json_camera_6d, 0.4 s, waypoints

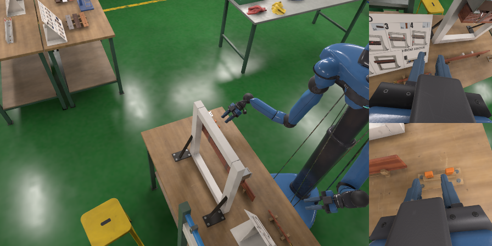R 296 -29 2029, -70 65 31, -41 -71 57, 41. L 599 396 1350, -85 26 47, 1 -87 49, 25. Base. Camera 2521, 3 -64 -77
{"right": {"position": [0.296, -0.029, 2.029], "rotation": [-0.589, -0.272, -0.761, -0.412, -0.710, 0.572], "gripper": 0.041}, "left": {"position": [0.599, 0.396, 1.350], "rotation": [-0.533, -0.422, -0.733, 0.011, -0.870, 0.493], "gripper": 0.025}, "base": [0.000, 0.000, 0.000]}

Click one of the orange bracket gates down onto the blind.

{"right": {"position": [0.295, -0.029, 2.030], "rotation": [-0.590, -0.272, -0.760, -0.412, -0.708, 0.573], "gripper": 0.041}, "left": {"position": [0.598, 0.394, 1.350], "rotation": [-0.534, -0.423, -0.732, 0.010, -0.869, 0.495], "gripper": 0.025}, "base": [0.000, 0.004, 0.000]}
